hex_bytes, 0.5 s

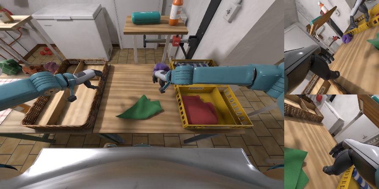R 94 449 356, -4 100 8, -42 -8 91, 46, tips 15 16 124, 21 77 125, 4 78 125. L -243 419 346, 20 94 28, -54 35 -77, 41, tips 15 -19 124, 21 -75 125, 4 -75 125. Base. Head 0 57. Camera 582, 0 84 54, 100 0 0

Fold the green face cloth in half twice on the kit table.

A9888295AAA97B768A845800800800800800800800800800800800800800800800941800800800800800800800800800800800800800800
